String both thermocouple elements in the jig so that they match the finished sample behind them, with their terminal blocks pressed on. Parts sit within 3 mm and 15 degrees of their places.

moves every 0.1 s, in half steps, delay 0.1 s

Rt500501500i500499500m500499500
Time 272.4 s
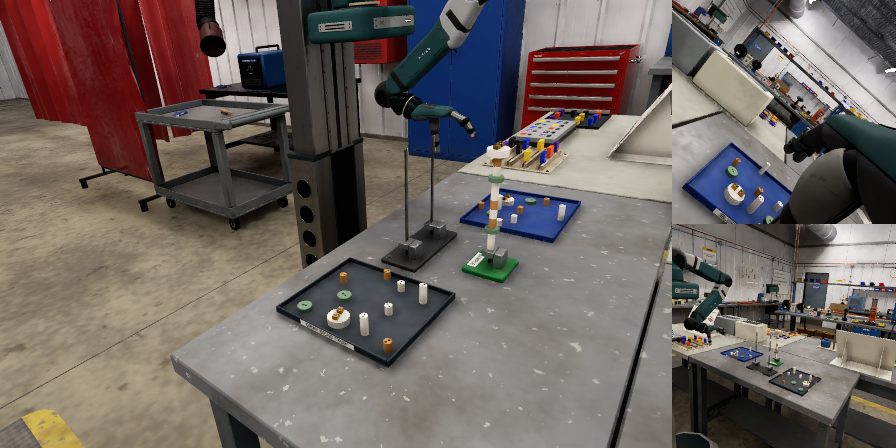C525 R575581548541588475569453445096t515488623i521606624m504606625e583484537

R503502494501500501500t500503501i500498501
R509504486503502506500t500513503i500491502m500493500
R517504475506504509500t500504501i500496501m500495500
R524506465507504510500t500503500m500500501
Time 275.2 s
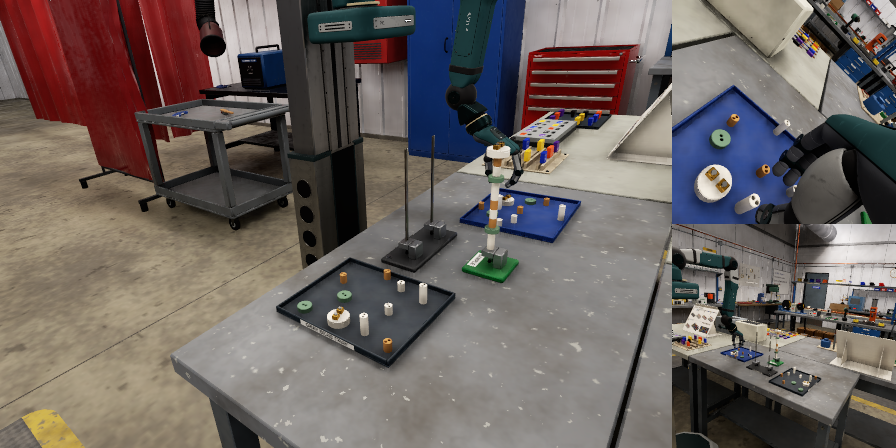C525 R598600516500600500574500433031t515524624i521570626m504570626e578459528

R501526501i500498500m500498500
R500528503t500501500
R500528500
R500526500t500502500
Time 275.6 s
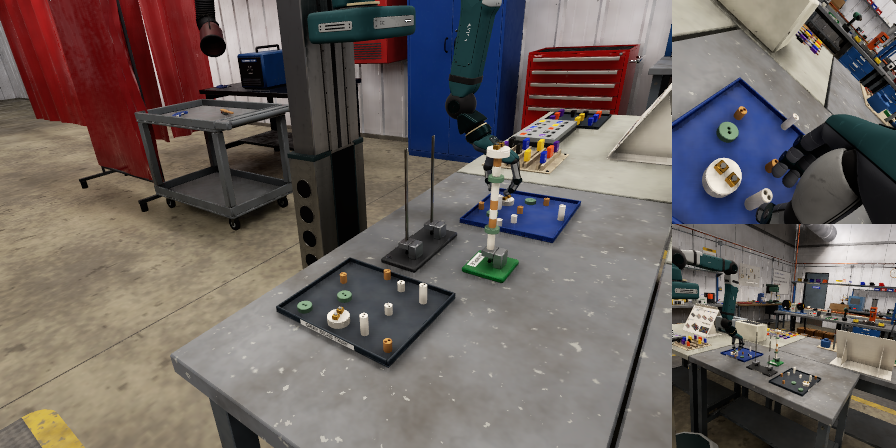C525 R598606516500600500574500433028t515525624i521568626m504568626e578465529

R500522500t500501500i500499500m500499500
R500518500t500501500
R499512501
R499506501
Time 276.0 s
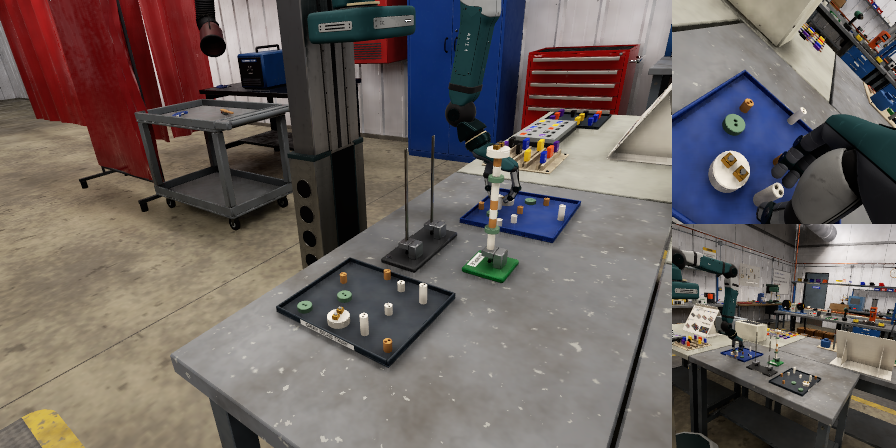C525 R598610516500600500574500433026t515526624i521567626m504567626e578469529

R500502500
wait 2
Rt500505500i500494500m500494500
hold
Ri500493500m500494500
